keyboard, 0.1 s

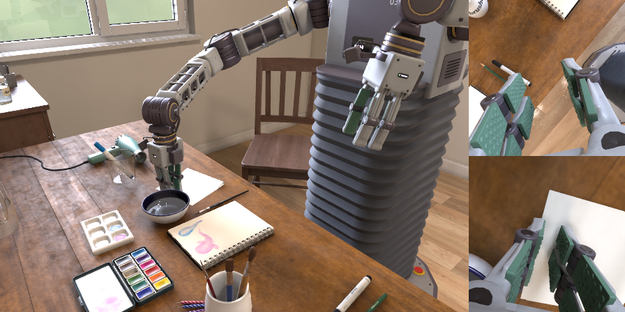R -190 516 852, 1 100 2, 63 -2 78, 17. L 236 246 594, -26 97 -1, -4 0 100, 45. Camera 535, -1 44 90, 100 2 0

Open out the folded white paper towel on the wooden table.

R> w1 z5
